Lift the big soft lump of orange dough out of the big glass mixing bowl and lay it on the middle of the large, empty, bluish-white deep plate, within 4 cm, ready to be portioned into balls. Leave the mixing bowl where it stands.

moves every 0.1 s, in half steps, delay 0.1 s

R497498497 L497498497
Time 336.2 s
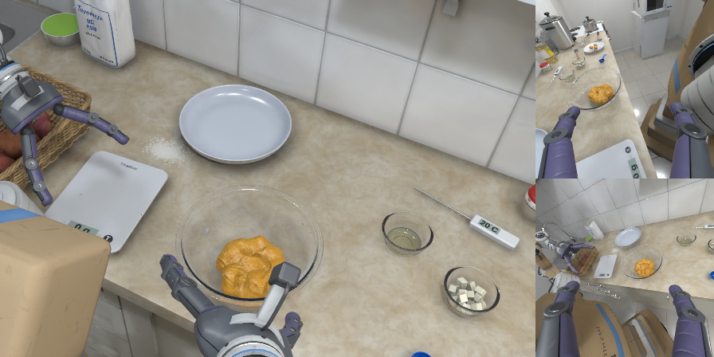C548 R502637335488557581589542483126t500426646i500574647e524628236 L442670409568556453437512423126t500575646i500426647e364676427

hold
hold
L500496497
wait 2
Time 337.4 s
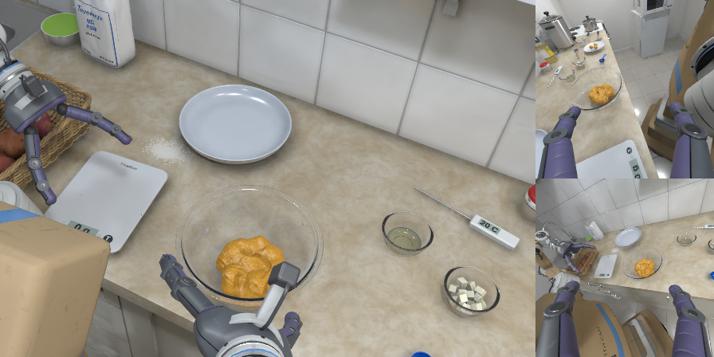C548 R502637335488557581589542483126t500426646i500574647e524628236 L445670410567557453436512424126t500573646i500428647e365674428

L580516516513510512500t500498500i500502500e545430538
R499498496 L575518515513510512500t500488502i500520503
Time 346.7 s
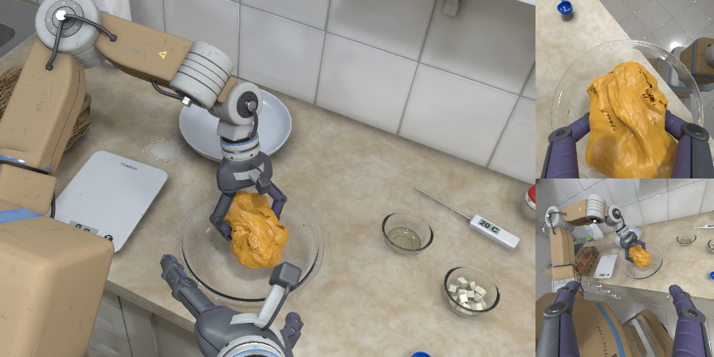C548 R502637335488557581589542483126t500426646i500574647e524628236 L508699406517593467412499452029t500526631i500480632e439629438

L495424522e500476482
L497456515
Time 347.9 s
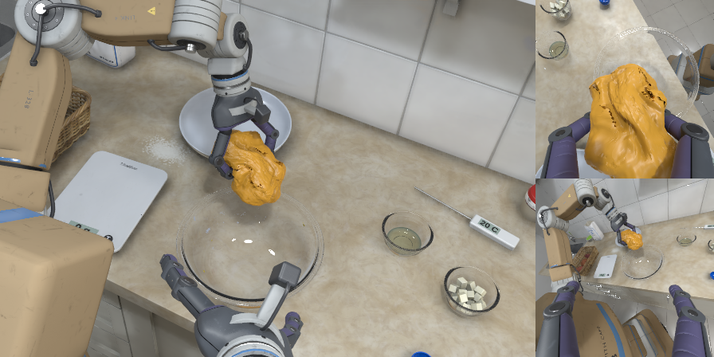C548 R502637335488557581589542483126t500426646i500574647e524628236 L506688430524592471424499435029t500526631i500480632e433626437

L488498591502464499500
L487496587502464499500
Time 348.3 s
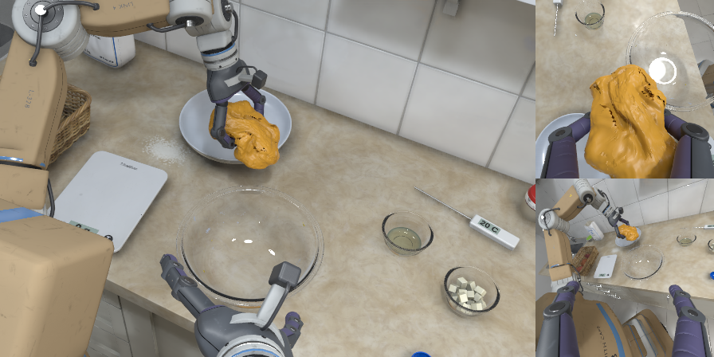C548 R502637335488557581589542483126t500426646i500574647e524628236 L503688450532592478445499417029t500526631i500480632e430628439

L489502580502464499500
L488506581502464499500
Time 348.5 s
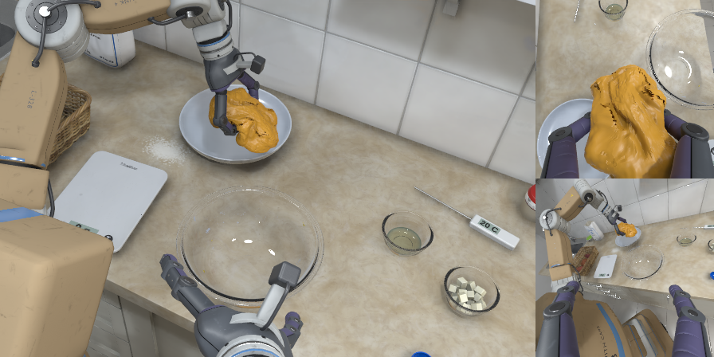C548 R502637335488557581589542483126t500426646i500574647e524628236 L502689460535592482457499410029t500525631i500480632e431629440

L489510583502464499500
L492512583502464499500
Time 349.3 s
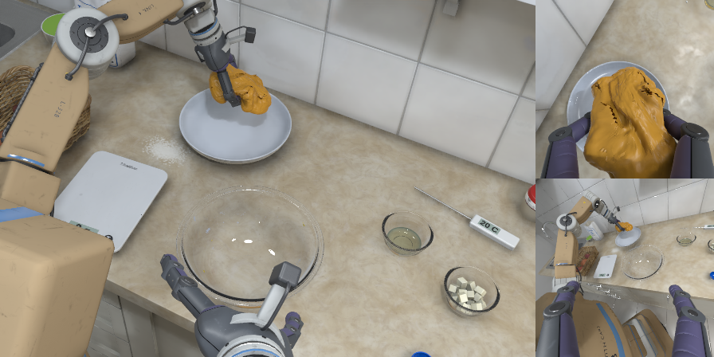C548 R502637335488557581589542483126t500426646i500574647e524628236 L498704495540592501506499400028t500525631i500481632e439640444

L497524515
hold
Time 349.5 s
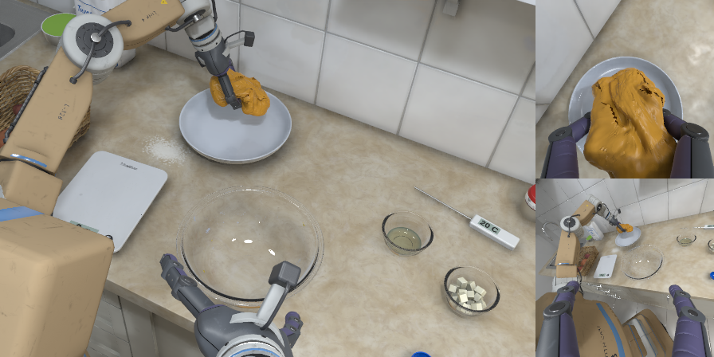C548 R502637335488557581589542483126t500426646i500574647e524628236 L498708499540592504512499401028t500525631i500481632e440644446

hold
L498492494502500499500
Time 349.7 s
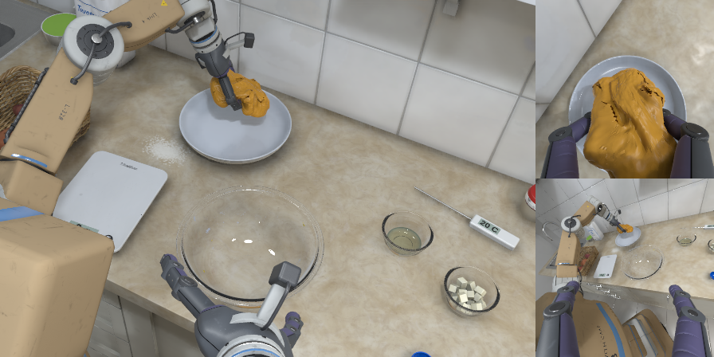C548 R502637335488557581589542483126t500426646i500574647e524628236 L498709499540591504512499401028t500525631i500481632e440645446

hold
L497494497
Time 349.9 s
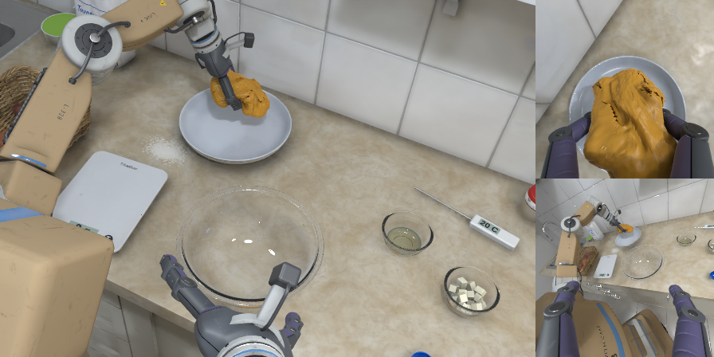C548 R502637335488557581589542483126t500426646i500574647e524628236 L498709499541591504512499401028t500525631i500481632e439645446

hold
hold
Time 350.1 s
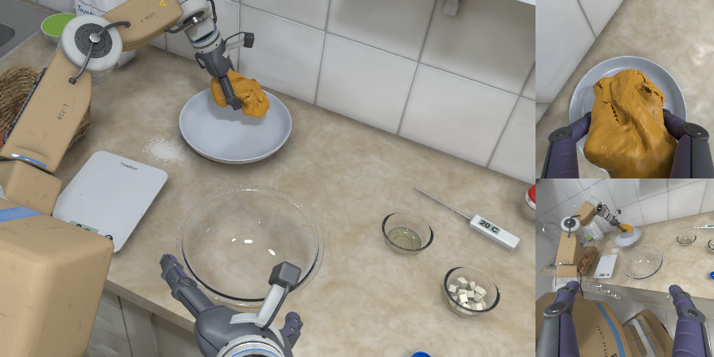C548 R502637335488557581589542483126t500426646i500574647e524628236 L498709499541591505512500401028t500525631i500481632e439645446

L498494494
hold
L498502494
L496520493
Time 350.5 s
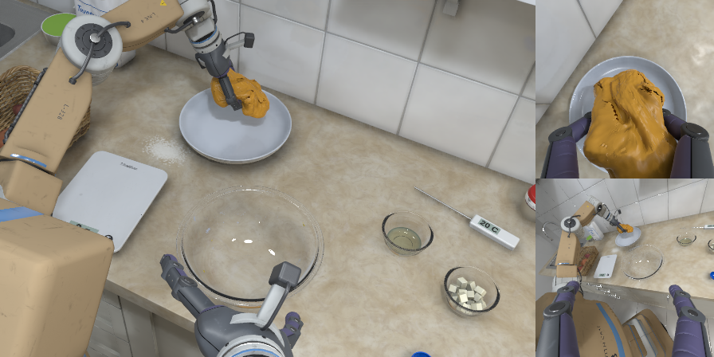C548 R502637335488557581589542483126t500426646i500574647e524628236 L498709499541591505512500401028t500525631i500481632e439645446

L495538494502498499500
L494550492
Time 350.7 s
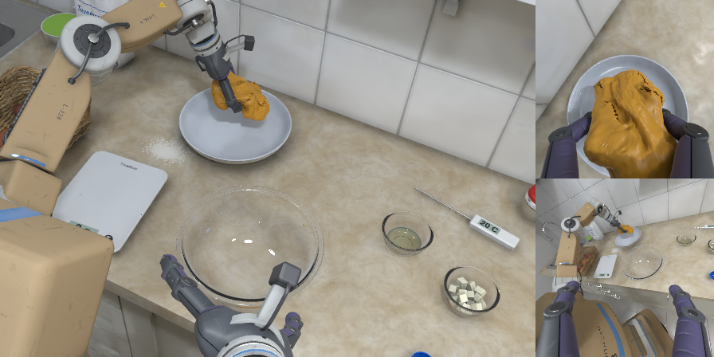C548 R502637335488557581589542483126t500426646i500574647e524628236 L498711499541591505512500401028t500525631i500481632e438646447

L495552491500500497500
L498544494
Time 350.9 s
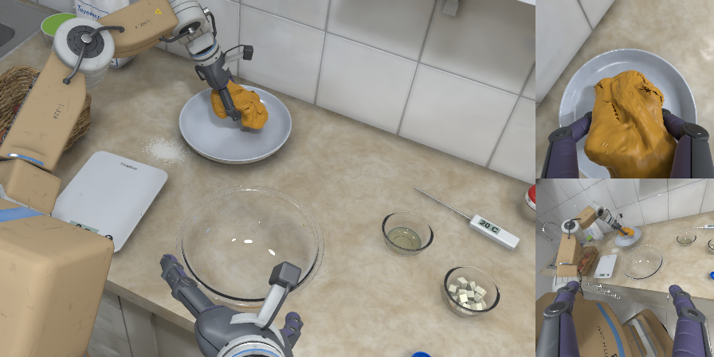C548 R502637335488557581589542483126t500426646i500574647e524628236 L498717499541591505513500401028t500525631i500481632e435649449

L497532497
L497520497
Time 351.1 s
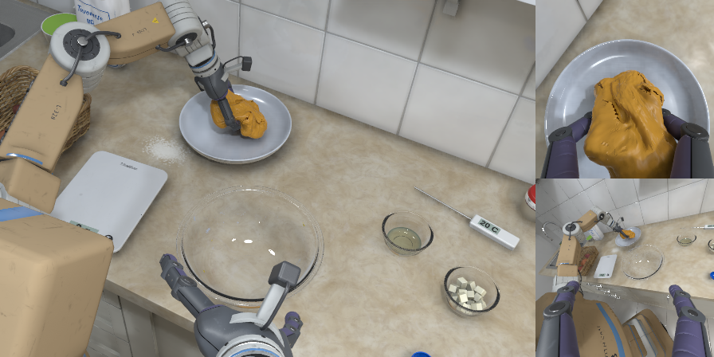C548 R502637335488557581589542483126t500426646i500574647e524628236 L498723498541591505512500401028t500525631i500481632e433652450

L499510496
L499500496
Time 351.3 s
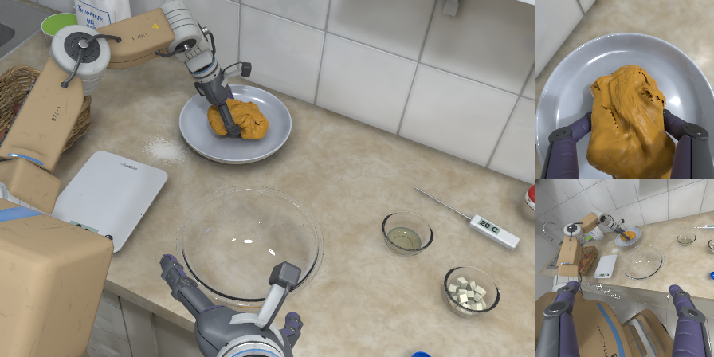C548 R502637335488557581589542483126t500426646i500574647e524628236 L498726499541591505513500401028t500525631i500481632e433653450

L499496496
hold
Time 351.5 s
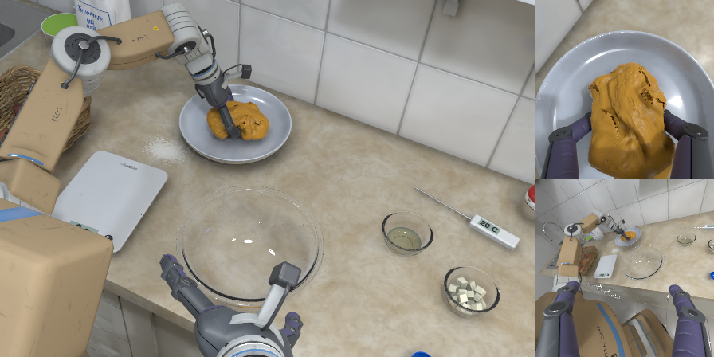C548 R502637335488557581589542483126t500426646i500574647e524628236 L498727499542591505512500401028t500525631i500481632e433654450

hold
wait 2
L498494494
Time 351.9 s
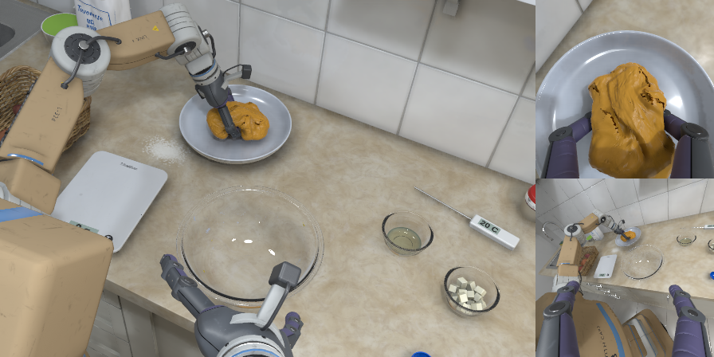C548 R502637335488557581589542483126t500426646i500574647e524628236 L498727499542591505512500401028t500525631i500481632e433654450

hold
hold
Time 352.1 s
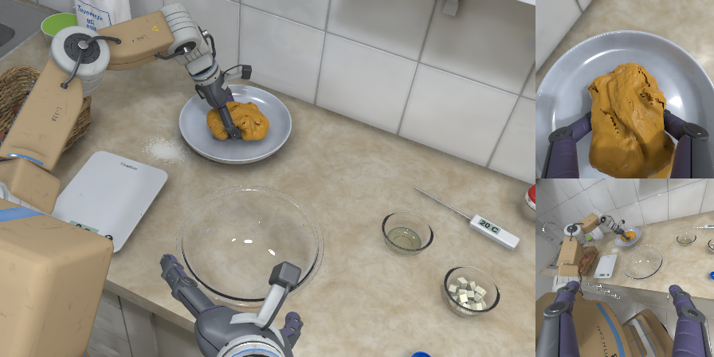C548 R502637335488557581589542483126t500426646i500574647e524628236 L498727498542591505512500401028t500525631i500481632e433654450

hold
L499494496t500500501i500501501
Lt500511509i500486510
L499492496t500527514i500468514
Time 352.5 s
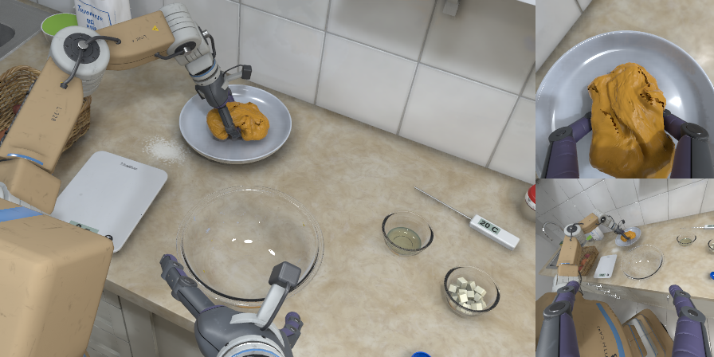C548 R502637335488557581589542483126t500426646i500574647e524628236 L498727498542591505512500401030t500526632i500480633e433654451

Lt500532512i500458512
L497492497t500531505i500467505
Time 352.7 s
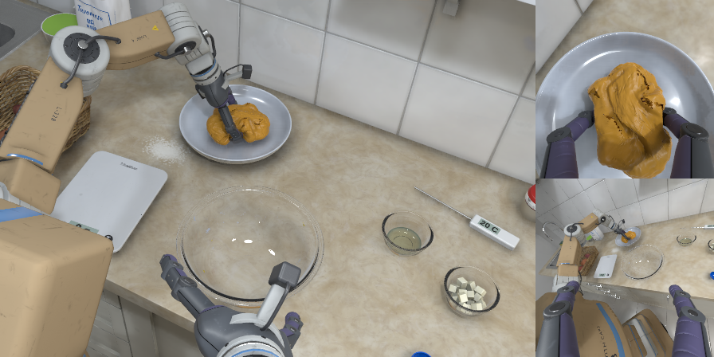C548 R502637335488557581589542483126t500426646i500574647e524628236 L498727498542591505512500401066t500543643i500461644e433653450

L497492497t500516501
L497490497i500494499
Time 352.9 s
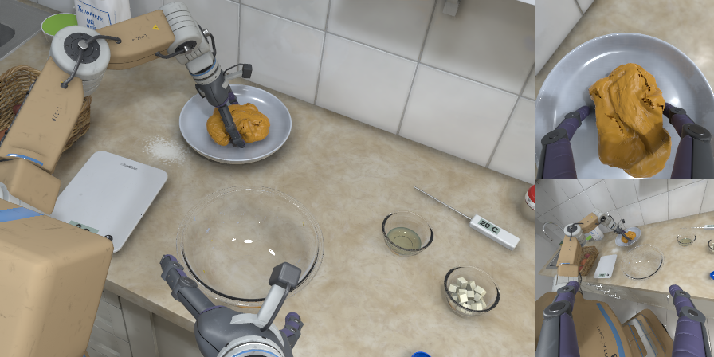C548 R502637335488557581589542483126t500426646i500574647e524628236 L498726498542591505512500401107t500563647i500439647e433653450

L495486497
L489476493t500499500
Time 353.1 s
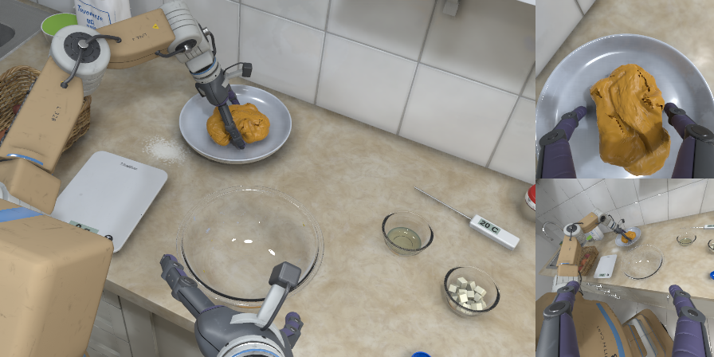C548 R502637335488557581589542483126t500426646i500574647e524628236 L498725498542591505512500401113t500565646i500436646e433653450

L484464493
L478444493
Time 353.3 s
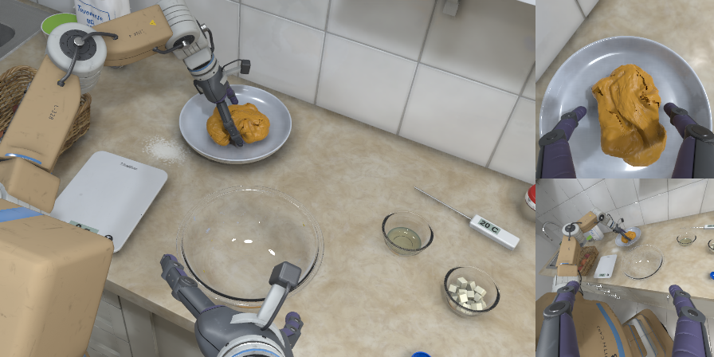C548 R502637335488557581589542483126t500426646i500574647e524628236 L497723498542591505512500401113t500565646i500436646e432652450

L474424491
L472410489
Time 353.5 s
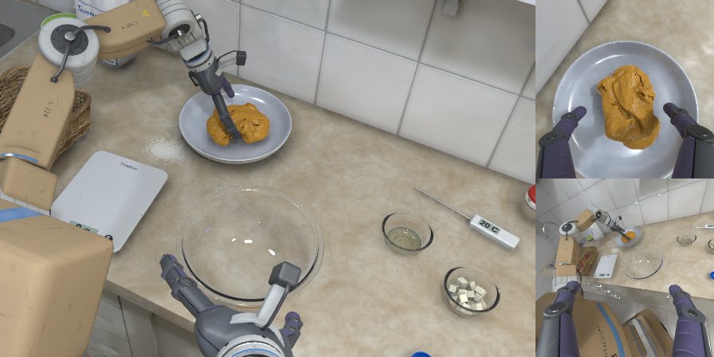C548 R502637335488557581589542483126t500426646i500574647e524628236 L494716497542591505512500401112t500564646i500436646e430649450

L472404489
L474412491
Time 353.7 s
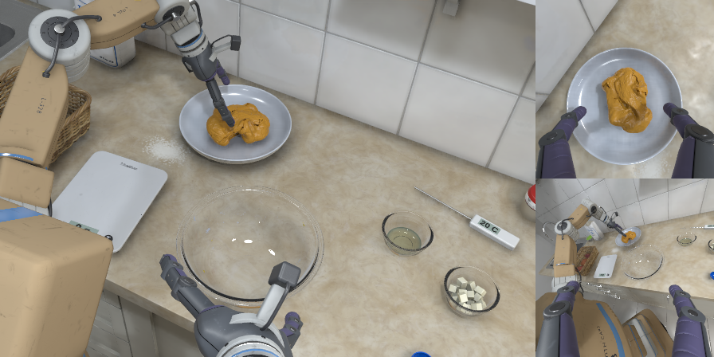C548 R502637335488557581589542483126t500426646i500574647e524628236 L492706497542590505512500401112t500564646i500436646e428645449

L478428493
L485458495
